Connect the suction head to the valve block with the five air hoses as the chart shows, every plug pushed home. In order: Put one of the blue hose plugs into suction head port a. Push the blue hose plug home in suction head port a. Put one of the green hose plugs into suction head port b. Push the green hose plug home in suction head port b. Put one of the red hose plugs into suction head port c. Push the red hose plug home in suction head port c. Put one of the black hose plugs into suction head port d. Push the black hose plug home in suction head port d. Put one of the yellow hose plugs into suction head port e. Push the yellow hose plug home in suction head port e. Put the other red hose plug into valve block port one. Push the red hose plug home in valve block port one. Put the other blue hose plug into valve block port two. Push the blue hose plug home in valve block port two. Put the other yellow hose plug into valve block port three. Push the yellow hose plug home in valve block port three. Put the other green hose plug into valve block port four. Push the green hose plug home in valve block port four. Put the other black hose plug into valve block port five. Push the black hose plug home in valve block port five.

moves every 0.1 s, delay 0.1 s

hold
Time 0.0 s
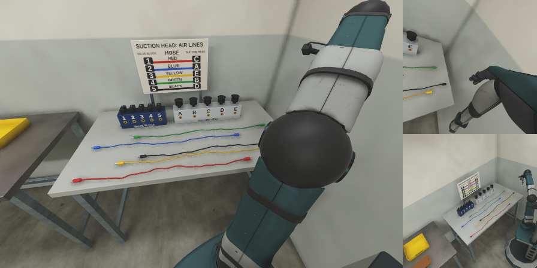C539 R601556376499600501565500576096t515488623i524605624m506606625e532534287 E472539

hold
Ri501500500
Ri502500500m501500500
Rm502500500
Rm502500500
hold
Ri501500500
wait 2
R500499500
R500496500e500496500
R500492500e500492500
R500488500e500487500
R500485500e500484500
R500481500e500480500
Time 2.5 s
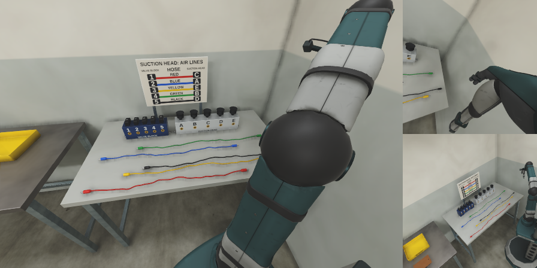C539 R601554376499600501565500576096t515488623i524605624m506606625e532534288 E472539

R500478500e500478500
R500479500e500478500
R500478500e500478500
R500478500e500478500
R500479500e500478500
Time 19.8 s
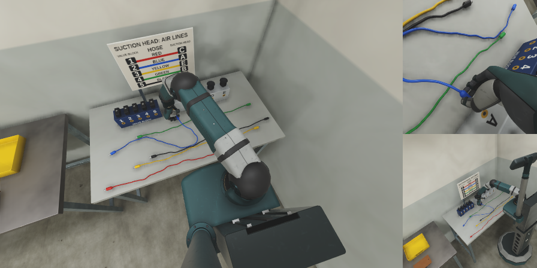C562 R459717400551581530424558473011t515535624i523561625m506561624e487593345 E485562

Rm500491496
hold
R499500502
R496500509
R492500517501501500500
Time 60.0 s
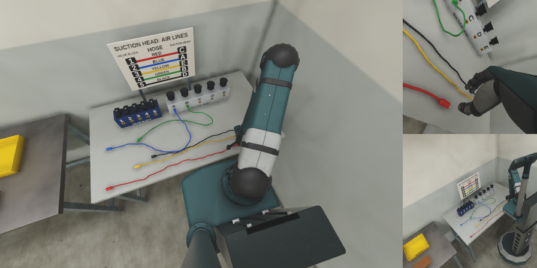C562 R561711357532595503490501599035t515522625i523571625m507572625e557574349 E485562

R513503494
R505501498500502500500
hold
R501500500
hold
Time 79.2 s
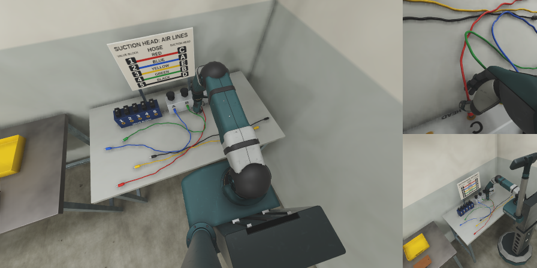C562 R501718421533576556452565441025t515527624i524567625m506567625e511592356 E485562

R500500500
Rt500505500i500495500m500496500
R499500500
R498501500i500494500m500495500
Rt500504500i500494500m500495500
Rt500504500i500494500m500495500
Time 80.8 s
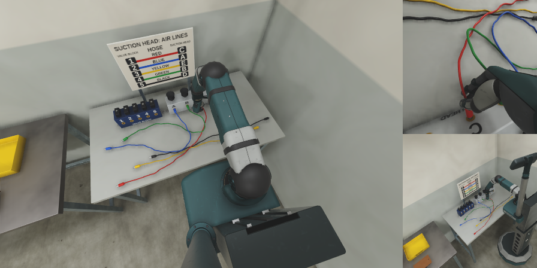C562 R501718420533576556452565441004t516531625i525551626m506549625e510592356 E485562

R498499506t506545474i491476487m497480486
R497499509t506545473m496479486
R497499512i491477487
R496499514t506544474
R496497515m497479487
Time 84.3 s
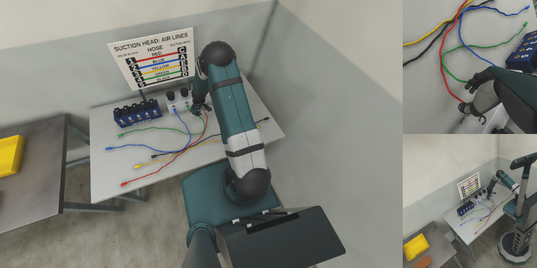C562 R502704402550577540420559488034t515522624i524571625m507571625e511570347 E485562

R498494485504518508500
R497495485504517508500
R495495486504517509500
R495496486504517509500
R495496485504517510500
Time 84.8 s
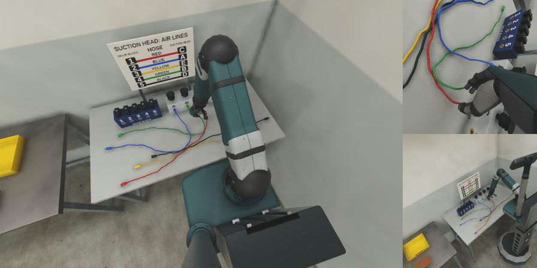C562 R500701394550581530413547519034t515522624i524571625m507571625e511564343 E485562

R495497485505516510500
R495496485504516510500
R495496485504516511500
R495496485504515511500
R495496485503515512500
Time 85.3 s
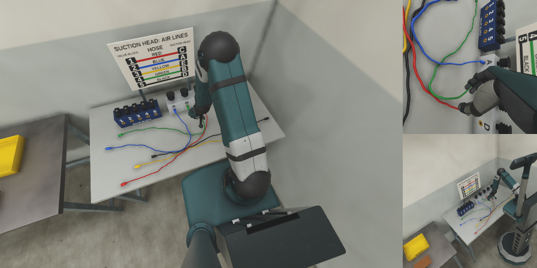C562 R498700386542588523416528547034t515522624i524571625m507571625e510560340 E485562

R495496485503515512500
R496497485503515513500
R496497485503514513500
R496496485502514513500
R496496485502514514500
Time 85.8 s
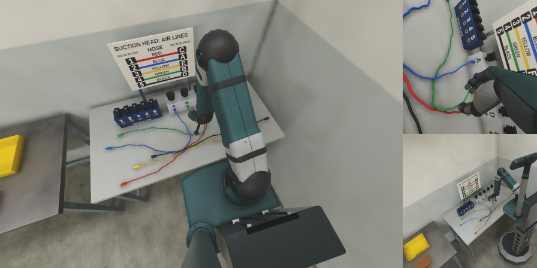C562 R495698378527594519428507569034t515522624i524571625m507571625e509558338 E485562

R496497485502514514500
R496497485502513514500
R496497485502513515500
R497497485502512515500
R497497485501511515500
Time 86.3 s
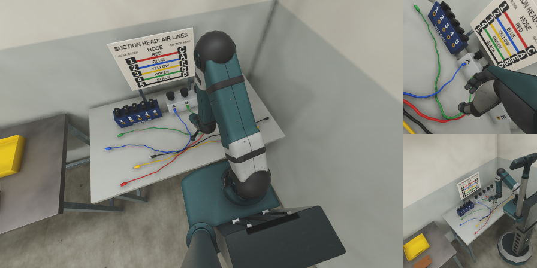C562 R492696371506598518447488584034t515522624i524571625m507571625e508559338 E485562

R497498487501509512500
R498499490500507510500
R499499495500504506500
hold
R500500500
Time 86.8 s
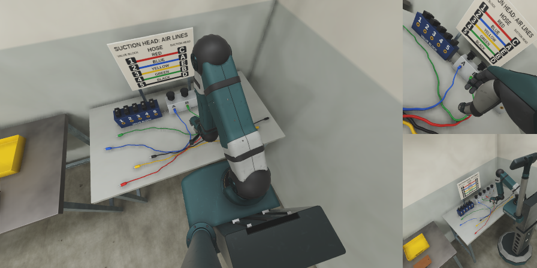C562 R490695366492598519461479590034t515522624i524571625m507571625e506562339 E485562

hold
B499500499
B494500493
B484500480
B472501462
B460502443
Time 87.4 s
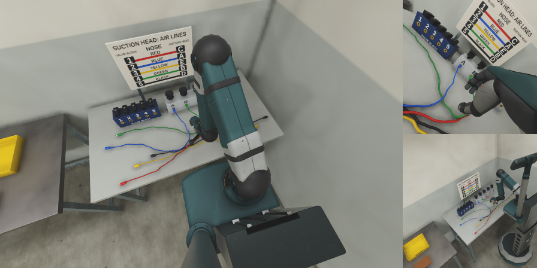C562 R491696365492598519461479590034t515522624i524571625m507571625e505562340 E485562

R502499499 B451504430
B444505422
R501500500500500500500 B439506417
B436506416
B435507417
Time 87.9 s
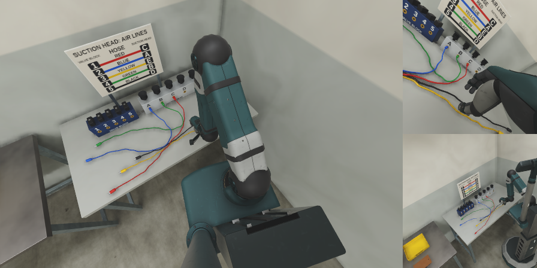C562 R491695366492598519461479590034t515522624i524571625m507571625e503562342 E485562

B438506421
B443506430
R499500500 B451505441
B460504453
B471503469
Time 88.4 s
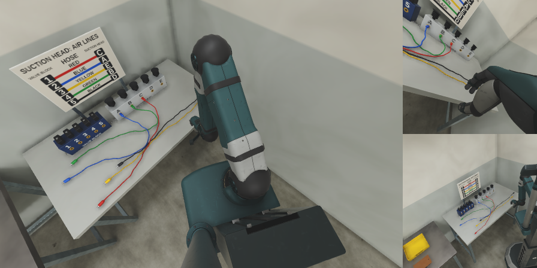C562 R490695366492598519461479590034t515522624i524571625m507571625e504562341 E485562

B483502484
R499501501 B496502493
B510502488
B524502471
B537500451
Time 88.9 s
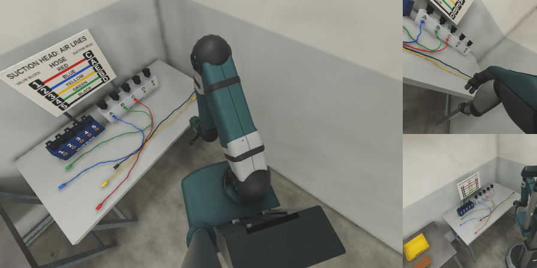C562 R490695366492598519461479590034t515522624i524571625m507571625e506562339 E485562

B547499434
R501500502 B555498425
R501500501 B561497419
B564496414
B563495415
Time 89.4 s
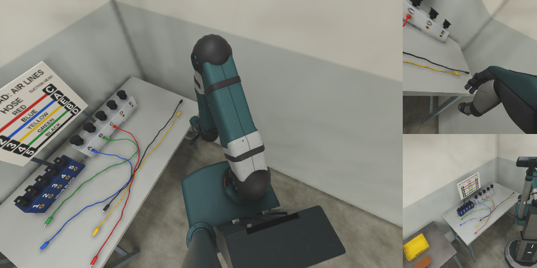C562 R491695366492598519461479590034t515522624i524571625m507571625e505562336 E485562

B559495421
B553496431
B544497444
R500499499 B532498458
B518498474
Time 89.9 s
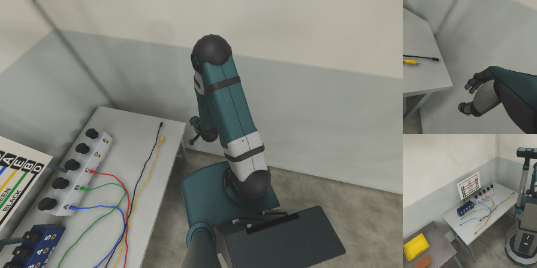C562 R491696366492598519461480590034t515522624i524571625m507571625e506562337 E485562

B509499493
R500499497 B511499513
B522499532
R498501502 B536500547
B546501561
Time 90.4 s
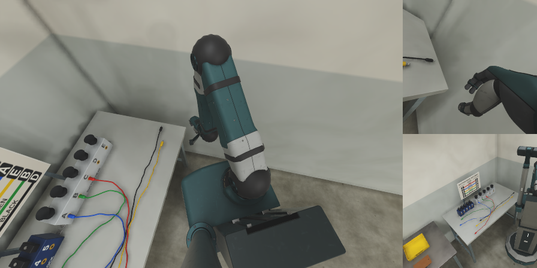C562 R490695366492598519461479590034t515522624i524571625m507571625e507562339 E485562

B552502570
R499500499 B555503575
B556503574
B553503569
B546502560
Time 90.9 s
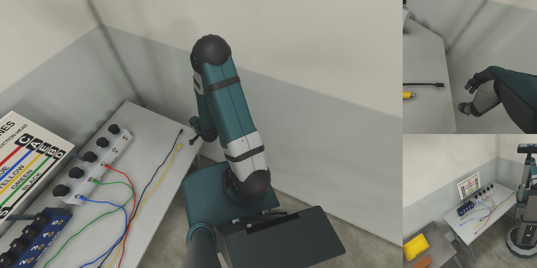C562 R490695366492598519461479590034t515522624i524571625m507571625e508562337 E485562

B536501548
B525500533
R501499499 B512500517
hold
R501499499
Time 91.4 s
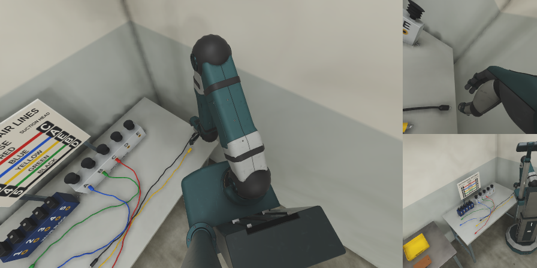C562 R490695365492598519461480590034t515522624i524571625m507571625e506562339 E485562

hold
R500501501
hold
hold
hold
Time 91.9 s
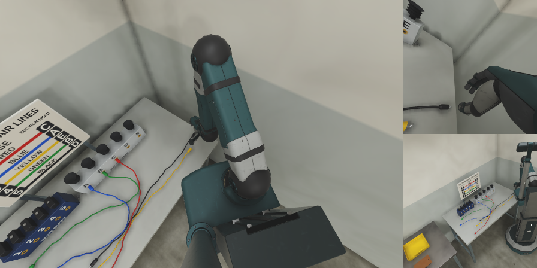C562 R490695366492598519461479590034t515522624i524571625m507571625e506562339 E485562

hold
E501500
E514501
E539502
E573504
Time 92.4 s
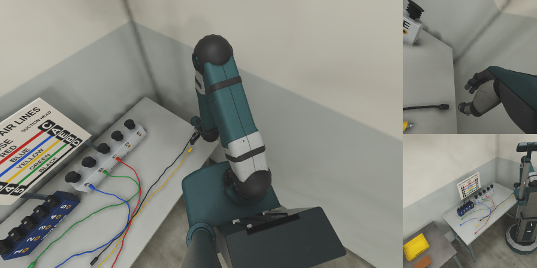C562 R493695366492598519463479591034t515522624i524571625m507571625e508562339 E487562

E606506
E633508
E649508
E653508
E645508
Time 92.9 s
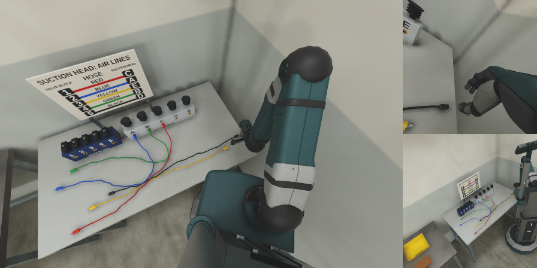C564 R567695348504598520520479596034t515522624i524571625m507571625e565561317 E521564

E625507
E594505
E557503
hold
hold
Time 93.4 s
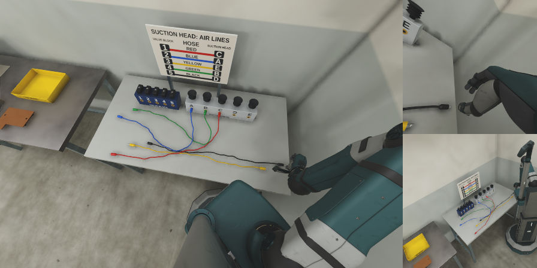C566 R615694297514598515567479571034t515522624i524571625m507571625e597561272 E552566

hold
hold
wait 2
R503506498499498497500
R506514497497496494500
R509521496496495492500
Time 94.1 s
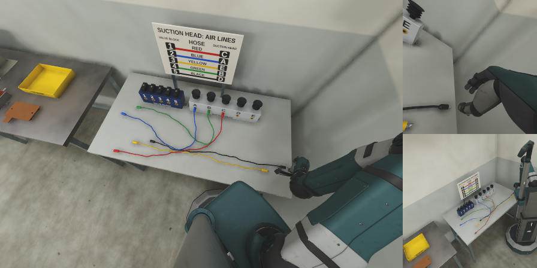C566 R617695294516598514568479571034t515522624i524571625m507571625e599562270 E553566

R511525495495494490500
R511526493495493488500
R511525494495493488500
R509521495496495491500
R507516496496496493500
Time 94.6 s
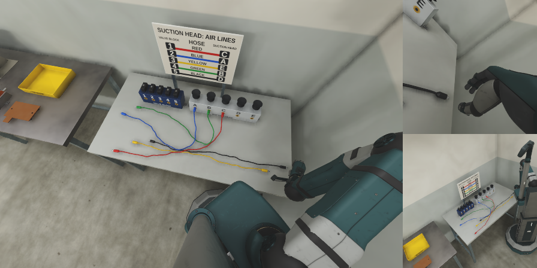C566 R623707291532594509555474579034t515522624i524571625m507571625e607578274 E553566

R504508497
hold
R500500500
hold
R500501501t500501500i500501500
R498503505497499503500t501505499i500499500m500498500
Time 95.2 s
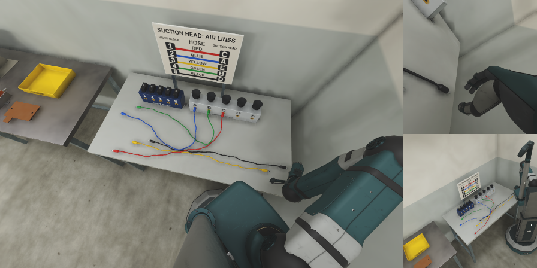C566 R625711290537593507551474582034t515522624i524571625m507571625e609583275 E553566

R495506510494497506500t500501500i500501500m500501500
R492509515492495508500t500506499i500497500m500498500
R490512518490495510500t500498500i500499500m500500501
R490516518489495511500
R492519517490495509500m500501500
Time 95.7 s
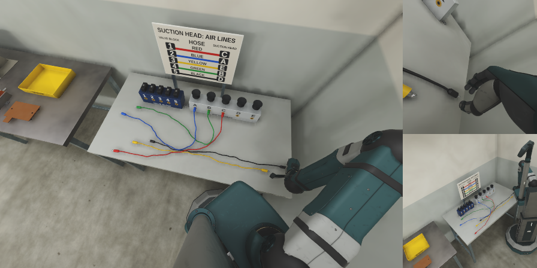C566 R621716296525597497547490588029t515526624i524570625m507570626e605580277 E553566

R494520511494497506500
R497519505
R499516501
R500513500
R499508500
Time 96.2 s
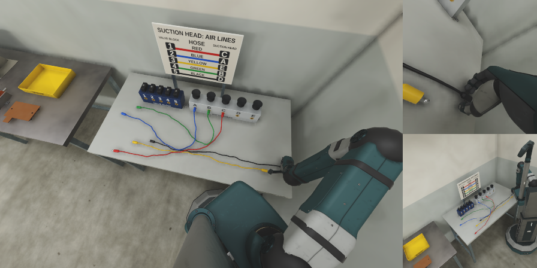C566 R619726300518598491544500590032t515523624i524569625m507571625e603585281 E553566

Ri500502501
hold
Rt500501500i501504501m500499500
Rt501509499i501500501m500495499
R500503498500503503500t502524493i500492498m499488496
R500502498501507506500t504538484i499483495m499481492
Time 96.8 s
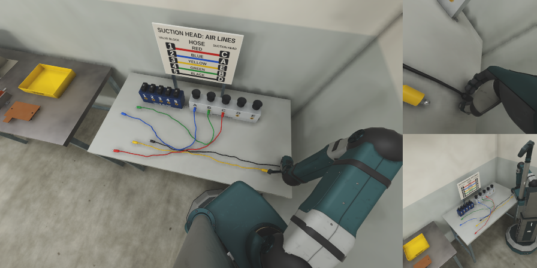C566 R619726300519598492545499589025t516528624i523568624m507568625e604586282 E553566

R500504497502510507500t505538480i498478493m499480491
R501505497503510506500t504531483i498481493m499481491
R501505498502507504500t503530484i498480493m499480491
Rt503527486i498482493m499482492
Rt502523489i498485495m499484494
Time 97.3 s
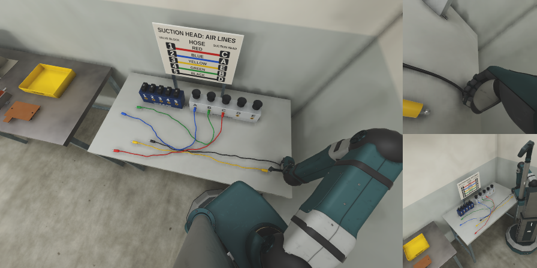C566 R619726300509599495557499582010t516539621i523563624m506563623e604586281 E553566

Rt502519492i498488496m499488496
Rt501513495i499491497m500491497
Rt500509497i500493498m500493498
Rt500511496i499492498m500491497
Rt501517494i499489497m500489496
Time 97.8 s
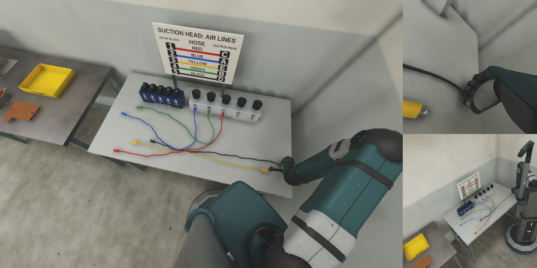C566 R619726300509599495557499582011t516537621i523563624m506563623e604585281 E553566

Rt501518493
Rt501520492i498487496m499487495
hold
R500504498
R500503498
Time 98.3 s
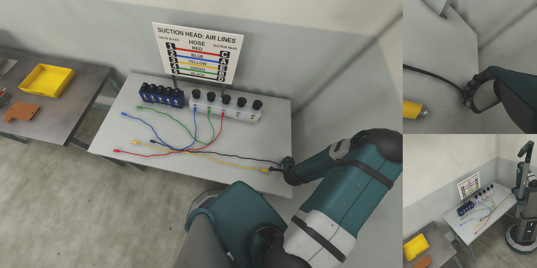C566 R619726300509599495557499582010t516537622i523563624m506562623e605585281 E553566

R500501498m500487496
R500496498
R500485499499500500500
R500473501498498500500t501518493i499490497m499490496
R501468506495493499500t500513496i500493498m499493497
